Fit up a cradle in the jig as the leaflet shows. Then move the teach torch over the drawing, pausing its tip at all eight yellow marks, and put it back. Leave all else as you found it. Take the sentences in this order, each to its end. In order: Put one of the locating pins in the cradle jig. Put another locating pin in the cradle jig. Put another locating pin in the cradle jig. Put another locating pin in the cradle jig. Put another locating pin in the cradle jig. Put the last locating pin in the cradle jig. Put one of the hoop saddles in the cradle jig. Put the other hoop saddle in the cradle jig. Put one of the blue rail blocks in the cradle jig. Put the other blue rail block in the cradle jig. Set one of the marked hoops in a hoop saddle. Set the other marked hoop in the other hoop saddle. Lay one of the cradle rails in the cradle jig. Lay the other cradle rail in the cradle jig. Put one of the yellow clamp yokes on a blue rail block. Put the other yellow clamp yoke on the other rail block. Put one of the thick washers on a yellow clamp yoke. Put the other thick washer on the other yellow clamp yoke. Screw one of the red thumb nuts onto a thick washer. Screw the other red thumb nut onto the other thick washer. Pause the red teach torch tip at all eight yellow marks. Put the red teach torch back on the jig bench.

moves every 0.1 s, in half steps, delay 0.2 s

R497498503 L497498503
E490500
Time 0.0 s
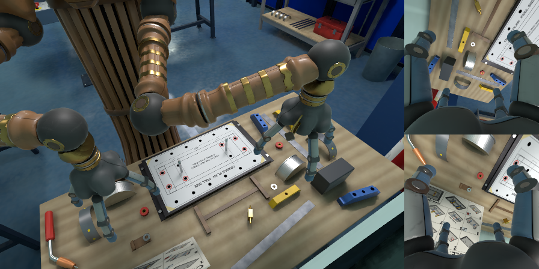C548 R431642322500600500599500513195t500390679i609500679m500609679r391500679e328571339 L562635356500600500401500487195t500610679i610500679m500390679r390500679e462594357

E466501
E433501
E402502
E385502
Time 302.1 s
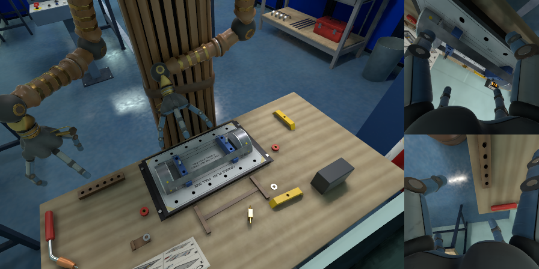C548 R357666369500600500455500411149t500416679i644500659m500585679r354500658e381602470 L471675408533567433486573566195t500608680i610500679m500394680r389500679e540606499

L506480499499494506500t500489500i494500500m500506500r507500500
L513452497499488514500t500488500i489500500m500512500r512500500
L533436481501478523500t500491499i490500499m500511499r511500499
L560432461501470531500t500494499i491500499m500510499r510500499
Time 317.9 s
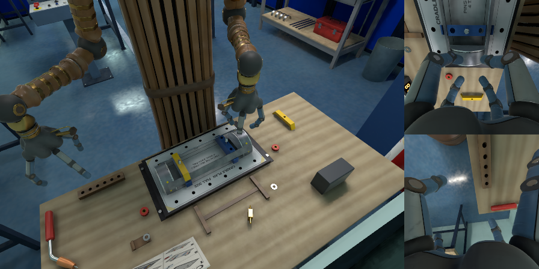C548 R357666369500600500455500411149t500416679i644500659m500585679r354500658e381602470 L536670416499600500404498528063t500541679i540501679m500459679r459500679e531597520

L603502559e506476536
L605504561500500498500e504478534
L607502562e507480530
L606502564e509482525
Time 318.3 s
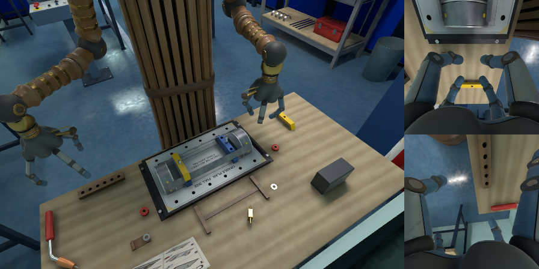C548 R357666369500600500455500411149t500416679i644500659m500585679r354500658e381602470 L561669431499600500404499529063t500541679i540501679m500459679r459500679e532590531

L600510556e510488517
L589522549e512494509
L564534535
L538538521
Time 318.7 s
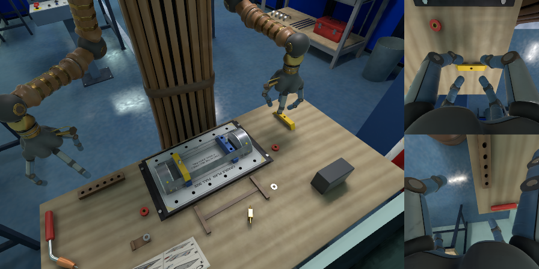C548 R357666369500600500455500411149t500416679i644500659m500585679r354500658e381602470 L584671444499600500404499529063t500541679i540501679m500459679r459500679e535588534

L516526510499502498500
hold
L500500502500500498500
L500498500
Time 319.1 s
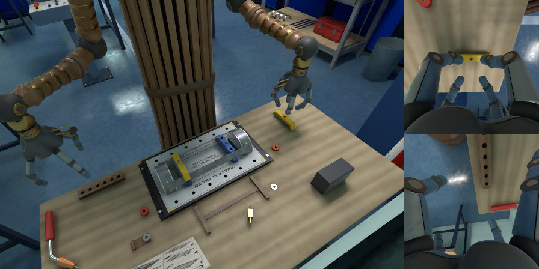C548 R357666369500600500455500411149t500416679i644500659m500585679r354500658e381602470 L592678449499600500405499530063t500541679i540501679m500459679r459500679e536588534

hold
hold
hold
L499500498
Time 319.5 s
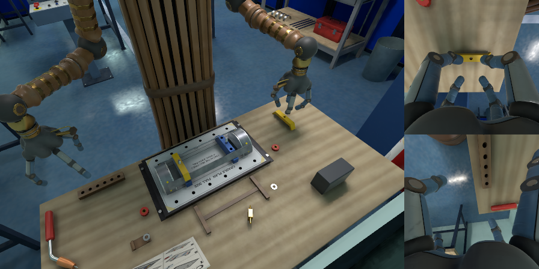C548 R357666369500600500455500411149t500416679i644500659m500585679r354500658e381602470 L592678449500600500405500530063t500541679i540501679m500459679r459500679e536588534

hold
hold
hold
L499516498
L499534498
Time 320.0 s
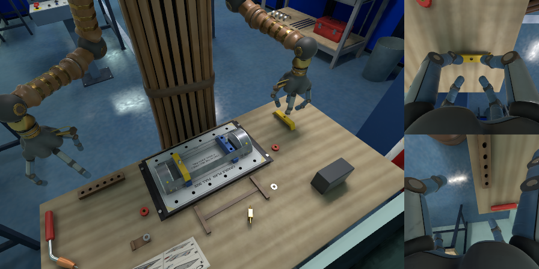C548 R357666369500600500455500411149t500416679i644500659m500585679r354500658e381602470 L591678448500600500405500530063t500541679i540501679m500459679r459500679e536588534

L499544498
L497548497
L497548497
L498544500e504506493
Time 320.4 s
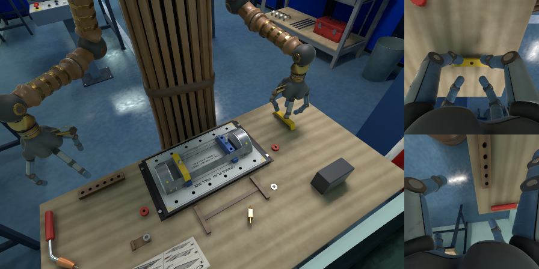C548 R357666369500600500455500411149t500416679i644500659m500585679r354500658e381602470 L591687448500600500405500530063t500541679i540501679m500459679r459500679e536590531

L500536502e505504495
L502528500e503504495
L502514500
hold
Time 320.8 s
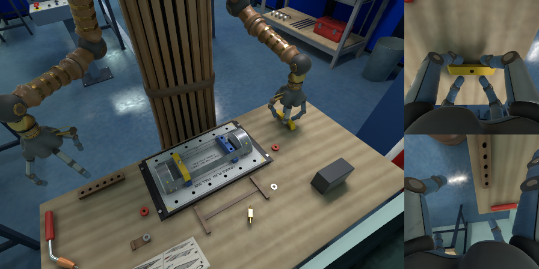C548 R357666369500600500455500411149t500416679i644500659m500585679r354500658e381602470 L591695448500600500405500530063t500541679i540501679m500459679r459500679e536591530

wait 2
L500500500t500497500i498499500m500503500r503500500
Lt500495500i496499500m500505500r505500500
Lt500495500i496500500m500505500r505500500
Lt500495500i496500500m500505500r505500500
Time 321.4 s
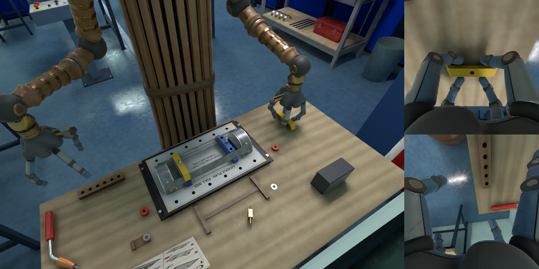C548 R357666369500600500455500411149t500416679i644500659m500585679r354500658e381602470 L591696447500600500405500530062t500540679i540500679m500459679r459500679e537592529

Lt500495500i495500500m500505500r505500500
Lt500495500m500505500r505500500
Lt500495500i495500500m500505500r505500500
Lt500495500i495500500m500501500r501500500
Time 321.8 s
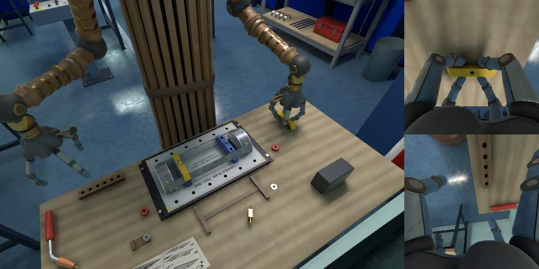C548 R357666369500600500455500411149t500416679i644500659m500585679r354500658e381602470 L591696447500600500405500530047t500533679i534500679m500466679r466500679e537592529

Lt500495500i495500500
Lt500495500i495500500
Lt500500499i495500500
Li495500500
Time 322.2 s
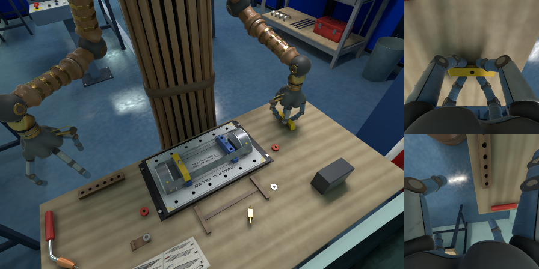C548 R357666369500600500455500411149t500416679i644500659m500585679r354500658e381602470 L591696447500600500405500530040t500527679i529500679m500467679r467499679e537592529

Lt500492497i492500496m500510496r510501496
Lt500485494i483500490m500519491r519501491
Lt500481492i476499486m501526487r526501487
L500498500t500489495i487497493m503516493r517503492
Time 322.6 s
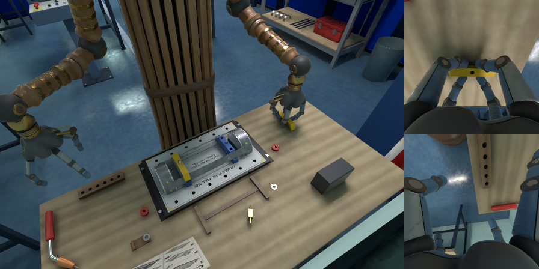C548 R357666369500600500455500411149t500416679i644500659m500585679r354500658e381602470 L591696447500600500405500530034t500524678i523502677m498471678r470498678e537592529

L502484500500506498500i490494495m505513494r516506492
L498472500500512498500t500491495i491493496m506513494r515508493
L482466490500524500500r515509493
L464464477500538500500t500489494i489492494m506515493r517509492
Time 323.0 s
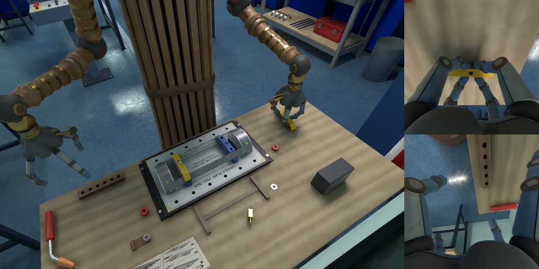C548 R357666369500600500455500411149t500416679i644500659m500585679r354500658e381602470 L591693447501600500406500534030t500522678i521504676m497473677r472495678e537591531

L455464473500548500500t500487493i487492492m507517491r519510490
L453464473500552500500t500486492i485491491m507519490r521510489
L453466473500552502500t500485491i484491491m507520489r522511488e552480514
L454468475500554502500i484490491
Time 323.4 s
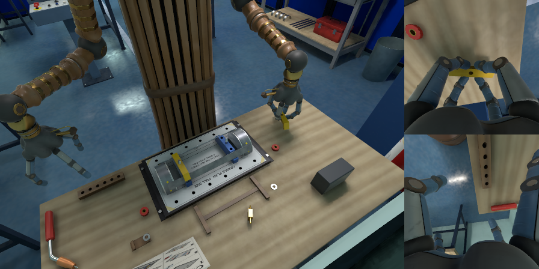C548 R357666369500600500455500411149t500416679i644500659m500585679r354500658e381602470 L583686443501600500420501560030t500522678i521504676m497473677r472496678e542588534

L458470478500554502500m508520490r522512488
L462472477500552500500i485489492r522513488
L461474474500552500500
L461474474500554502500i485488491m509520489r522514487e560486487
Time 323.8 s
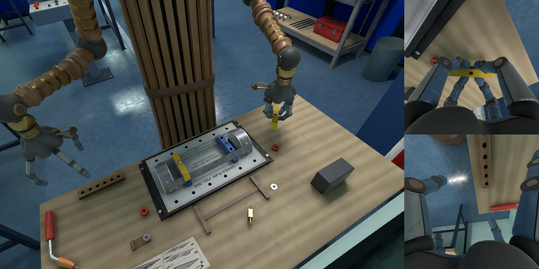C548 R357666369500600500455500411149t500416679i644500659m500585679r354500658e381602470 L572679436501600500455501589029t500522677i521503676m497473677r472496678e556583536

L462474477500554502500e563486484
L462476477500554500500m510520489r522515488e560490479
L462478477500552500500t499485491i485487491r522516488e555494474
L464480477500552502500e554494470
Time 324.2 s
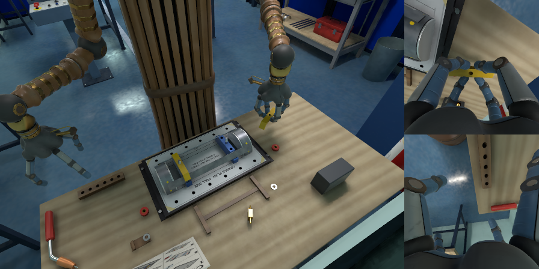C548 R357666369500600500455500411149t500416679i644500659m500585679r354500658e381602470 L564674432500600500491500600029t500522677i521503676m497473677r472496677e566581534

L462482479500554502500t499485491i485486492m511520489r522517488e553496465
L460484478500554500500e552498461
L458484478500552500500e549500456
L458486478500552502500e546502451
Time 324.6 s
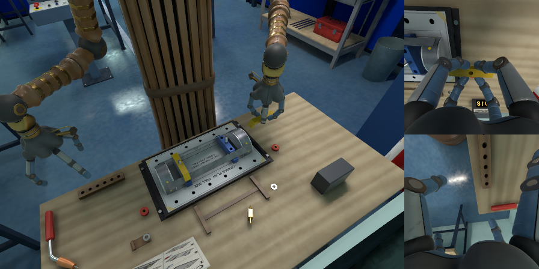C548 R357666369500600500455500411149t500416679i644500659m500585679r354500658e381602470 L555670426500600500537500593029t500522677i521503676m497473677r472496677e581580524

L458488478500552502500t499484491i485486491m512520489e543502446
L458488478500552500500
L458490476498554500500
L459492474498554500500t499484491m513520489
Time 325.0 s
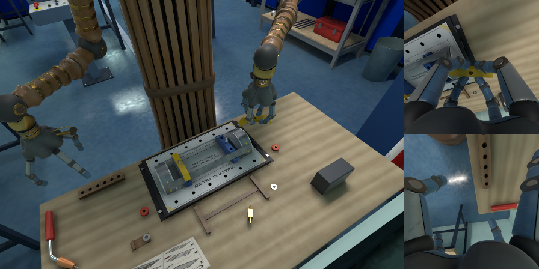C548 R357666369500600500455500411149t500416679i644500659m500585679r354500658e381602470 L545668421500600500571500570029t500522677i521503676m497473677r472496677e591580513

L455494473500552500500
L453498473500552502500e524512425
L451500472500554502500t499484491m514520489e520512423
L449500474500554500500e512514423
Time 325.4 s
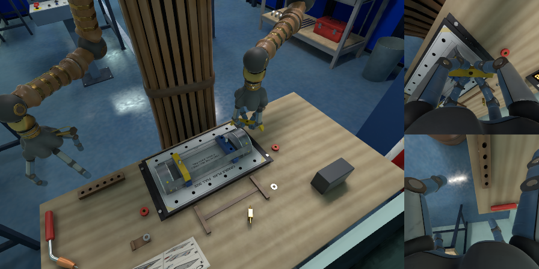C548 R357666369500600500455500411149t500416679i644500659m500585679r354500658e381602470 L536668414499600500593501536029t500522677i521503677m497473677r472496677e597583497

L447502473498552500500t499484491e504514423
L448502469498552500500t499484491m515520489
L448502469500548500500t499484491e482524436
L449502472500542502500t499484490e459534464
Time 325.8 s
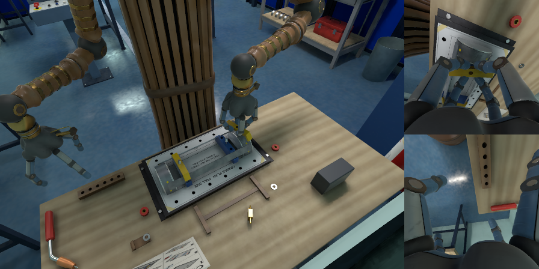C548 R357666369500600500455500411149t500416679i644500659m500585679r354500658e381602470 L524669408500600500600500494029t500522677i521503677m497473677r472496677e598586480

L461512481500528502500t499484490e452536495
L478518489498514500500t499484491e457528510
L491512496498506500500t499484491e475514509
Lt498484490m515521488e491504504
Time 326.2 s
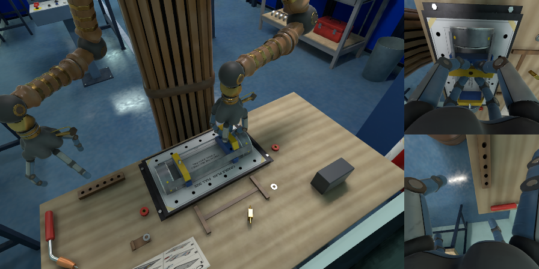C548 R357666369500600500455500411149t500416679i644500659m500585679r354500658e381602470 L516672403499600500596501472029t500522677i521503677m497473677r472496677e589593476

L501498502t498484490
Lt498484490
Lt498484490
Lt498484490
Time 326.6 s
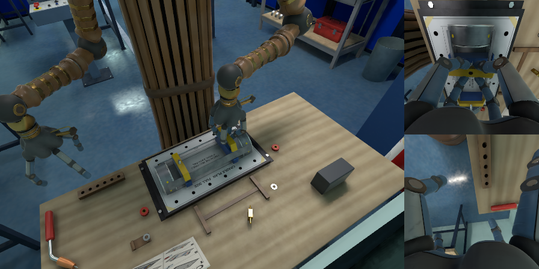C548 R357666369500600500455500411149t500416679i644500659m500585679r354500658e381602470 L516673402499600500596501471029t500522677i521503677m497473677r472496677e588594477

L499496504t498483490
L499496506t498483491
Lt498483490
Lt498483490
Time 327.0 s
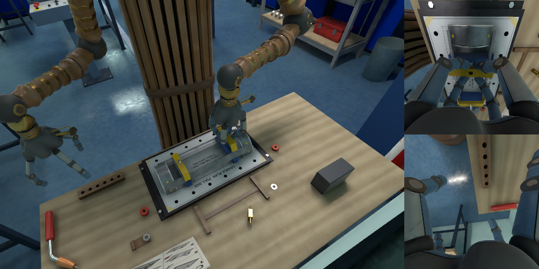C548 R357666369500600500455500411149t500416679i644500659m500585679r354500658e381602470 L516672403499600500596501471029t500522677i521503677m497473677r472496677e588594477

L500496502500502500500t498483490
Lt498483490i485485491
L501498502500496500500t498483490
L504500501504490501500t498483490
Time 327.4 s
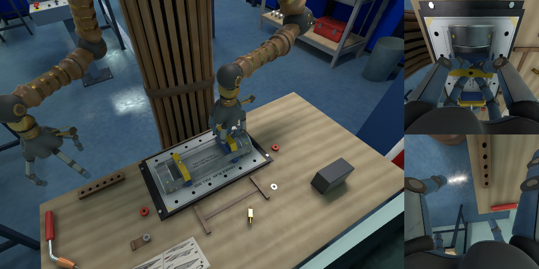C548 R357666369500600500455500411149t500416679i644500659m500585679r354500658e381602470 L516672403499600500595501470029t500522677i521503677m497473677r472496677e588594477

L504502501504490501500t498483490
L501506502t498483490
L501508502t498483490
L501506502t498483490
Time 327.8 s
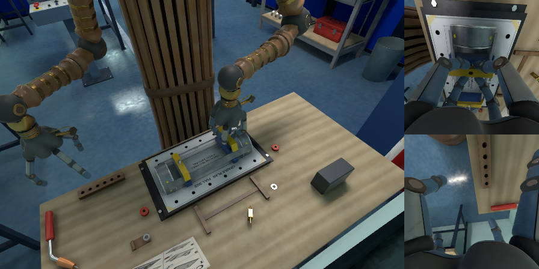C548 R357666369500600500455500411149t500416679i644500659m500585679r354500658e381602470 L516674403499600502597501476029t500522677i521503677m497473677r472496677e587595478

L501506502t498483490
L500506502t498483490
L500508502t498483490
L500508502t498483490
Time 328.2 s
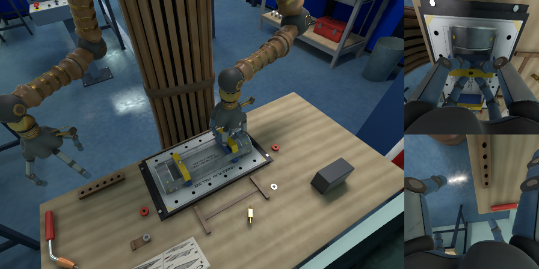C548 R357666369500600500455500411149t500416679i644500659m500585679r354500658e381602470 L516676403499600502597501476029t500522677i521503677m497473677r472496677e587595478

L499508504t498483490
L500508502t498483490
L501508502t498483490
L500508502t498483490
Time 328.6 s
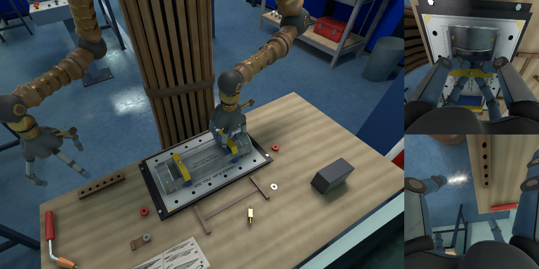C548 R357666369500600500455500411149t500416679i644500659m500585679r354500658e381602470 L516678403499600502597501476029t500522677i521503677m497473677r472496677e586595478

L500508502t498483490
L501510502t498483490
L500506502t498483490
L500506502t498483490
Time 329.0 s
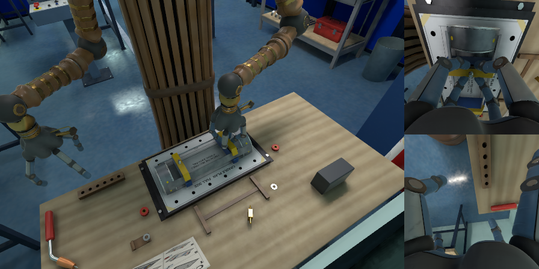C548 R357666369500600500455500411149t500416679i644500659m500585679r354500658e381602470 L516681403499600502597501476029t500522677i521503677m497473677r472496677e586595478

L500508502t498483490
L500508502t498483490
L500506502t498483490
Lt498483490
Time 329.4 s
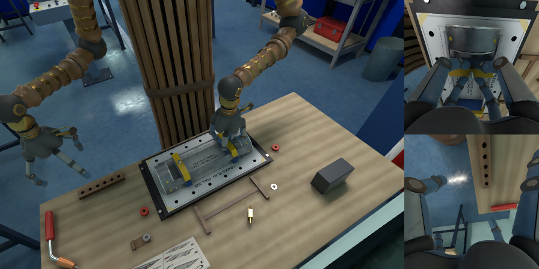C548 R357666369500600500455500411149t500416679i644500659m500585679r354500658e381602470 L516682403499600502597501476029t500522677i521503676m497473677r472496677e585596477

L500498502t498483489
Lt498483489
Lt498483489
Lt498483490
Lt498483490
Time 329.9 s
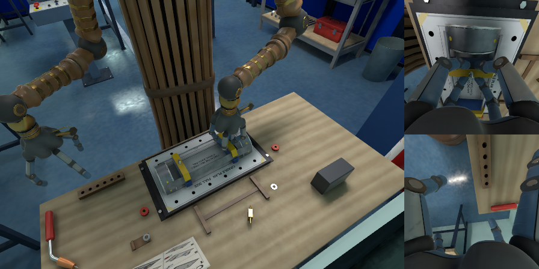C548 R357666369500600500455500411149t500416679i644500659m500585679r354500658e381602470 L516682403499600502597502476029t500522677i521503676m497473677r472496677e585596477

Lt498483490
L501500504t498486492i487491493m510518491r519511490
Lt499495497i495496498m504507497r507504497
Lt500501500i501500500m500499500r499500500
Lt500501500
Lt500501500i502499500m501498500r499501500
Lt500502500i503499500m502498500r498501500
Lt500506500i507498501m502495500r495502500
Lt500516501i516497502m503487501r487504501
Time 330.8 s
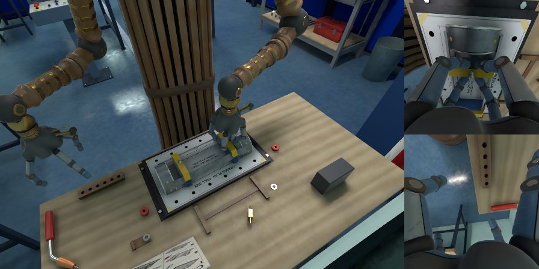C548 R357666369500600500455500411149t500416679i644500659m500585679r354500658e381602470 L516683403499600502597501476035t500525677i523504676m496470677r469495678e585595478

Lt500515501i516497502m503485501r486505501
Lt500509501m502491501r492503500
Lm501499500r499501500
Lm500502500r503500500
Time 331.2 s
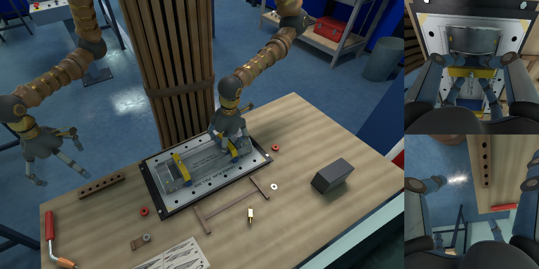C548 R357666369500600500455500411149t500416679i644500659m500585679r354500658e381602470 L516683403499600502597501476064t500540678i539501678m500457678r456500679e585596478

L500498502
L500482502
L500462502
L501452502
L501452502
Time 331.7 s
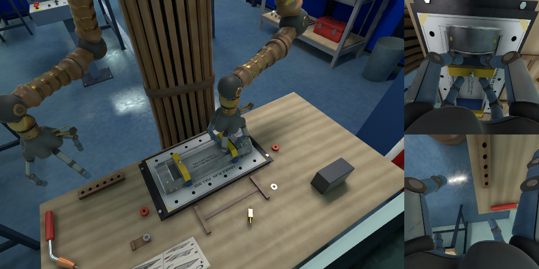C548 R357666369500600500455500411149t500416679i644500659m500585679r354500658e381602470 L516680403499600502597501476063t500541679i541501679m500458678r459500679e586595478

L501470502
hold
L500500502
hold
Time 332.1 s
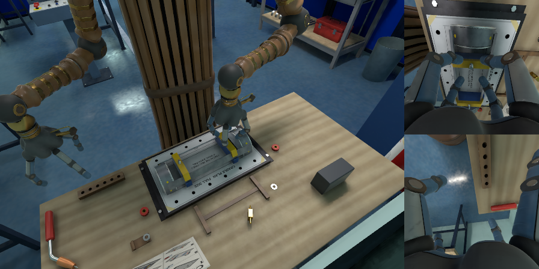C548 R357666369500600500455500411149t500416679i644500659m500585679r354500658e381602470 L516672403499600501597501476063t500541679i541500679m500459678r459500679e586595479

Lt500501500r499500500
Lt500509503i513500504m500492503r487500504
Lt500530506i541500506m500471506r459500507
Lt500551504i571499497m500450504r430500497
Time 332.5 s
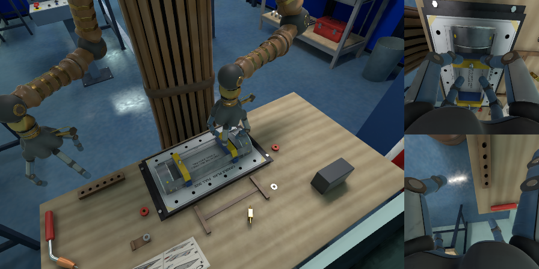C548 R357666369500600500455500411149t500416679i644500659m500585679r354500658e381602470 L516672403499600502597501476064t500542679i541500679m500458679r458500679e586595478

Lt500550498i579499482m500449498r421500481
Lt500535494m500460494r447500481
Li526500486r473500486
Lt500508497i516500488r484500489
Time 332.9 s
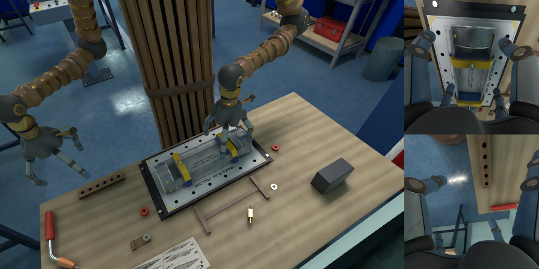C548 R357666369500600500455500411149t500416679i644500659m500585679r354500658e381602470 L516672403499600502597501476183t500602681i629500671m500400682r372500670e586595478

Lt500504499i512500490r488500490
Lt500502500
L502498500t500493500m500502500
L512498491500490500500t500486500m500508500
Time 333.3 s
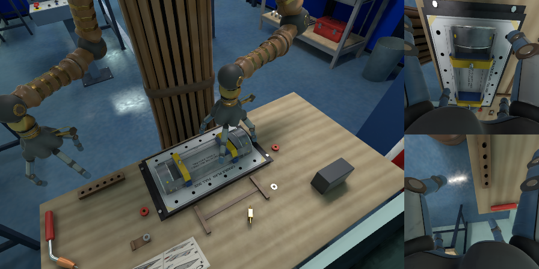C548 R357666369500600500455500411149t500416679i644500659m500585679r354500658e381602470 L516672403499600502597501476195t500610679i644500659m500391679r357500660e586595478

L523498479500478500500m500512500
L532498470500470500500t500492500m500511500
L534496469500464498500t500495500m500511500e480510508
L534496469499462498500t500496500m500511500
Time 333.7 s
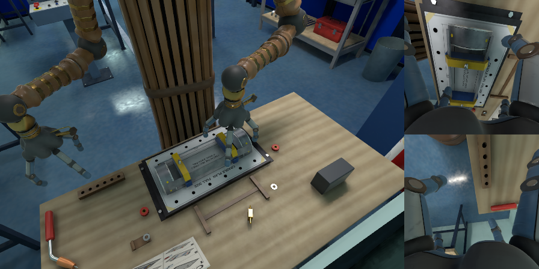C548 R357666369500600500455500411149t500416679i644500659m500585679r354500658e381602470 L520672399499600502599502487176t500597679i646500657m500401679r354500657e585596479

L530498470498462500500t500495500m500511500
L529498472500460500500t500493500m500511500
L526496475500462498500t500492500m500511500
L526498475499462498500t500492500m500511500
